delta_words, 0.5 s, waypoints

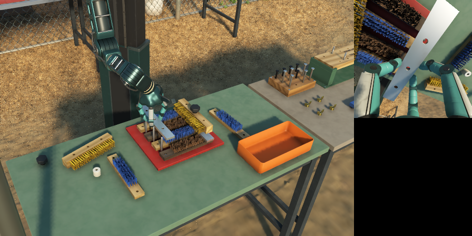R -65 910 1167, 2 100 1, -85 2 -53, 37, tips 0 -36 153, 20 11 150, -19 11 149. Base. Camera 1044, 2 61 79, 100 -4 0

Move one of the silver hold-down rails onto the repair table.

R left 109 down 10 near 19 cw 31 tipright 1 close 15t500518494i490494495m509494495 B500500500
